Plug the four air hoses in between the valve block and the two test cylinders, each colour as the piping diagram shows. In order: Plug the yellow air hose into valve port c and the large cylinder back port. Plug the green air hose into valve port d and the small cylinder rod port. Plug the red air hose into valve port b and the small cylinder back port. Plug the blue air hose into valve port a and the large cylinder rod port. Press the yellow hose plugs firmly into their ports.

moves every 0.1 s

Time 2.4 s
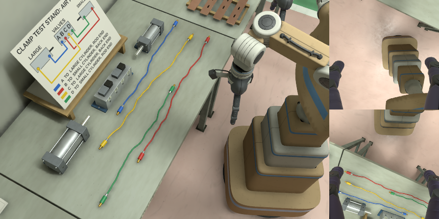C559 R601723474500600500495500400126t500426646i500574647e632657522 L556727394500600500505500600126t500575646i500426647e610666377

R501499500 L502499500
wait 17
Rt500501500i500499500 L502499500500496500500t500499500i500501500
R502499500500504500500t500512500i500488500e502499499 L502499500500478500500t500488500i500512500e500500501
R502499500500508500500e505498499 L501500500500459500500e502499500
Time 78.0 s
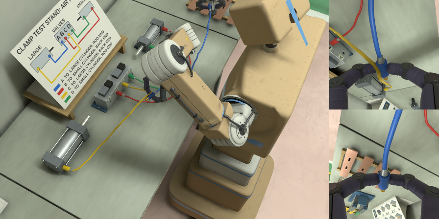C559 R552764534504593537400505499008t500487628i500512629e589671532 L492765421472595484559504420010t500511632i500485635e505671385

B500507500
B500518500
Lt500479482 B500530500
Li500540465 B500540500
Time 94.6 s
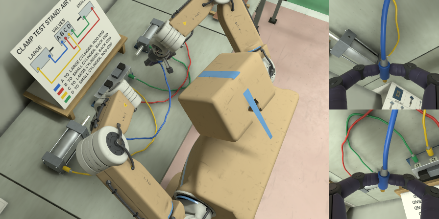C559 R497764459494593537409511459008t500486629i500512629e543673456 L447764375468595495532506406010t500514629i500488630e470678327

R476499469500484498500 L513498519503519500500
R476499470500484498500 L512499519503519500500
R477500470500484499500e482500478 L511501519503519500500
R477502472500484499500 L509504517504519500500
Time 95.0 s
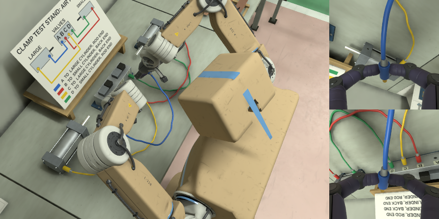C559 R487764446489593535422513439008t500486629i500512629e535673447 L451764384468595508505510401010t500514629i500488630e470677328

R477505475500484499500 L507507515504520501500
R476514477500485498500 L502513514503519501500t500491495i500515490
R474522479500486498500 L498521513503516500500t500488493i500518488e490513502
R472534483500487499500 L490533510503514500500t500492496i500514492
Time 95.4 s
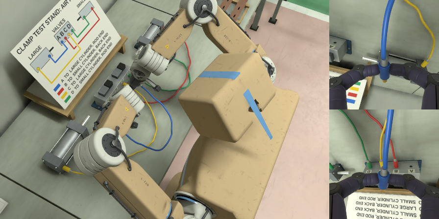C559 R477770436484593533437516424008t500486629i500512629e527678440 L452770391471594520479514403009t500514629i500488630e467681328

R472542487500489500500 L484541505503513500500t500490495i500517490
R474547491500489500500 L481546502502513500500t500488493i500519487
R476545495500490500500 L481545501502512500500t500485491i500522485
R481542499500492500500e481539498 L483542502502509501500t500484489i500524482e484531502
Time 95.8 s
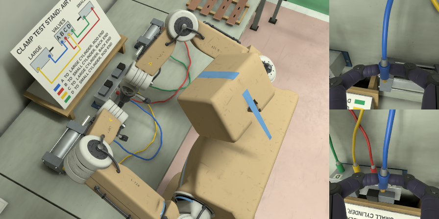C559 R465789432481594530450517415008t500486629i500512629e516692436 L445789393476593527461516409009t500514629i500488630e459693328

R485536502500495500500e485538502 L486536503502505501500t500482488i500527480e488531503
R490529504500497501500e489535505 L490530504501504500500t500482487i500528478e488532501
R493524504500497501500e493529506 L492524503501503500500t500482488e489531500
R497513503e496518504 L495513501e494519500
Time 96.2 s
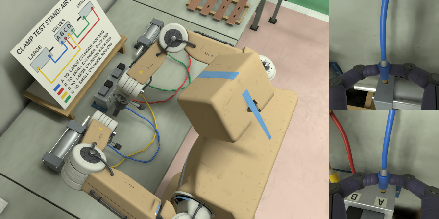C559 R459803433480594528456517412008t500486629i500512629e511705437 L439803395477593530455517412009t500513629i500488629e454706329

Lt500483489i500526480e497508499
Lt500487492i500522485
Lt500490495i500517490
Lt500493496i500514492
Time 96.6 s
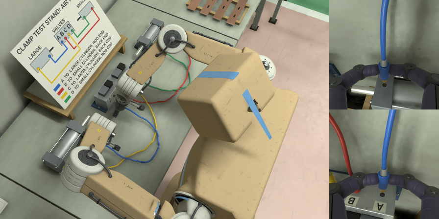C559 R459804433479594528456517412008t500486629i500512629e511707438 L439804394477592530455518413009t500513629i500488630e453707328

hold
R500499501 L502499500t500492495
L502498501
hold
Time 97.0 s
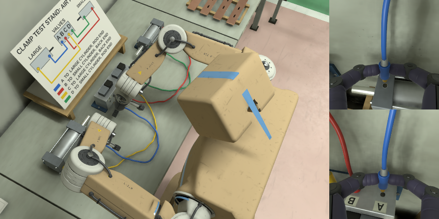C559 R459804434479594528456517412008t500486629i500512629e511707438 L439804395477592530455518413010t500514629i500488630e453707328

hold
hold
R498499501 L497499501499500499500
R494499503500500499500 L494498504499499498500
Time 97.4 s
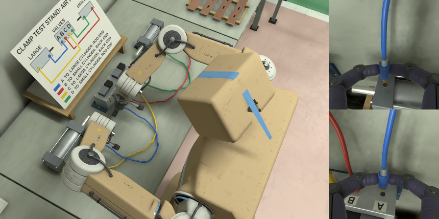C559 R458804434479594528456517412008t500486629i500512629e511707438 L438804395478593530455517412010t500514629i500488630e453707329

R492499504 L492498505499499498500
R493498504 L493498504
R494498503e498508499 L494499503
R495499503e498511501 L495499503
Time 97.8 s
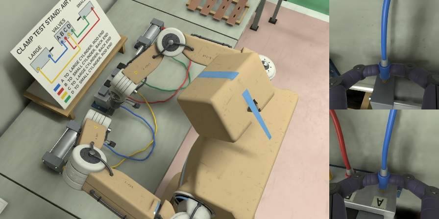C559 R454804436480594528456517412008t500486629i500512629e510709436 L435804397479593529456517412010t500514629i500488630e454709330

R496499503 L495499503500500500500
R495499503 L495499503
R496499503 L496499502t500490494i500515491
Lt500488493i500517489
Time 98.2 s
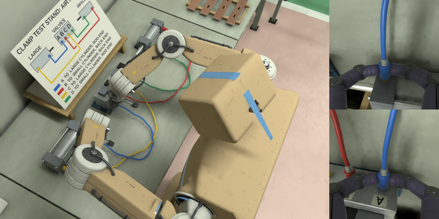C559 R453804436480594528456517412008t500486629i500512629e509711436 L434804398480594529456517412009t500514629i500488629e454710331

L497498501t500486492i500520487
Lt500484491i500523484
R498498501 L498498501t500482488i500526480
R496498503 L496498502t500481488i500527479
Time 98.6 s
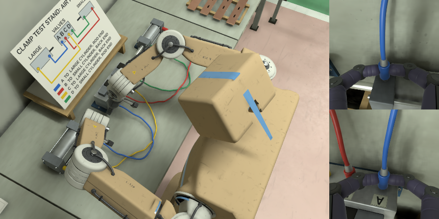C559 R453804437480594528456517412008t500486629i500512629e509711436 L433804398480594529456517412009t500513629i500488629e454710331

R494498504 L494498503
R492498505e498509498 L492498504t500482488
R491499506e498510498 L491498505
R491499506t500519487i500472478e499506499
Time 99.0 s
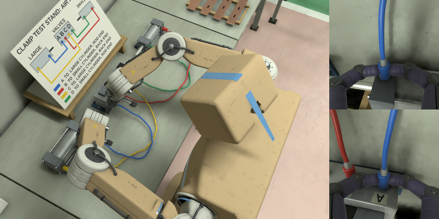C559 R452804437480594528457517412008t500486629i500511629e509714436 L432804399480594528456517412008t500513628i500488629e455711332

L492498504
hold
hold
R499498501 L500498500
